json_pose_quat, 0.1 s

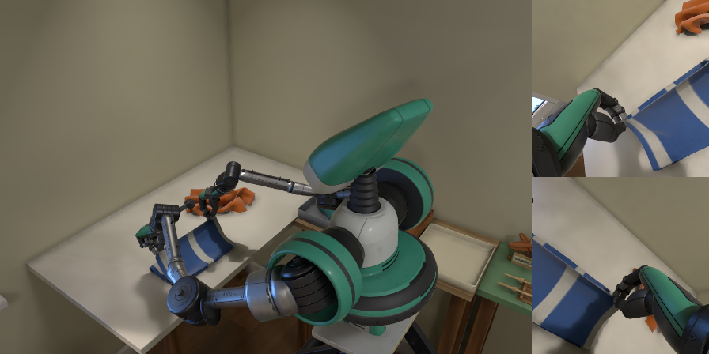R 650 -120 102, -5 0 -100, 100 4 -5, 0, tips 16 44 122, 23 55 124, 6 55 124, -10 43 56, -22 42 51. L 656 119 102, -5 1 -100, -100 8 5, 0, tips 15 -43 122, 23 -56 124, 6 -54 123, -10 -43 56, -22 -42 51. Base. Camera -325 833 1072, 52 -68 -51, -79 -61 0
{"right": {"position": [0.650, -0.120, 0.102], "rotation": [0.018, -0.694, -0.720, 0.020], "gripper": 0.000, "thumb": [0.016, 0.044, 0.122], "index": [0.023, 0.055, 0.124], "middle": [0.006, 0.055, 0.124], "ring": [-0.010, 0.043, 0.056], "little": [-0.022, 0.042, 0.051]}, "left": {"position": [0.656, 0.119, 0.102], "rotation": [0.016, 0.678, -0.734, -0.020], "gripper": 0.000, "thumb": [0.015, -0.043, 0.122], "index": [0.023, -0.056, 0.124], "middle": [0.006, -0.054, 0.123], "ring": [-0.010, -0.043, 0.056], "little": [-0.022, -0.042, 0.051]}, "base": [0.000, 0.000, 0.000]}

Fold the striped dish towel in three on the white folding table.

{"right": {"rotation": [0.018, -0.694, -0.720, 0.019], "thumb": [0.016, 0.051, 0.120], "index": [0.022, 0.050, 0.123], "middle": [0.006, 0.052, 0.122]}, "left": {"position": [0.656, 0.120, 0.102], "rotation": [0.015, 0.678, -0.735, -0.020], "thumb": [0.017, -0.050, 0.119], "index": [0.022, -0.052, 0.123], "middle": [0.006, -0.052, 0.122], "ring": [-0.011, -0.043, 0.056]}}
